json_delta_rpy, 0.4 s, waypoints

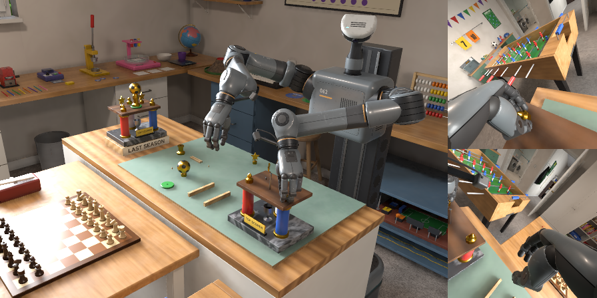R 655 -110 251, 0 0 -100, 97 25 0, 30, tips 17 24 124, 26 70 124, 6 70 124, -13 40 67. L 648 175 176, 2 2 -100, -58 -81 -3, 18, tips 18 -28 124, 25 -63 125, 6 -63 125, -13 -40 65. Base. Camera 1520 833 799, -63 -67 -40, -73 68 2

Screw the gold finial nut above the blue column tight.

{"right": {"position": {"x": -0.1, "y": 0.5, "z": 0.2}, "rotation": {"roll": -0.1, "pitch": 0.0, "yaw": 0.0}, "thumb": {"thumb_x": 0.1, "thumb_y": 0.4, "thumb_z": 0.0}, "index": {"index_x": -0.1, "index_y": 0.1, "index_z": 0.0}, "middle": {"middle_x": 0.0, "middle_y": 0.1, "middle_z": 0.0}, "ring": {"ring_x": -0.1, "ring_y": 0.0, "ring_z": 0.1}}, "left": {"position": {"x": -0.4, "y": 0.1, "z": -0.4}, "rotation": {"roll": 0.1, "pitch": 0.2, "yaw": -48.7}, "grip": 0.03, "thumb": {"thumb_x": 0.2, "thumb_y": -18.3, "thumb_z": -6.1}, "index": {"index_x": -1.0, "index_y": 7.3, "index_z": -3.0}, "middle": {"middle_x": 0.0, "middle_y": 9.2, "middle_z": -4.0}, "ring": {"ring_x": 0.0, "ring_y": 0.0, "ring_z": -4.0}}}
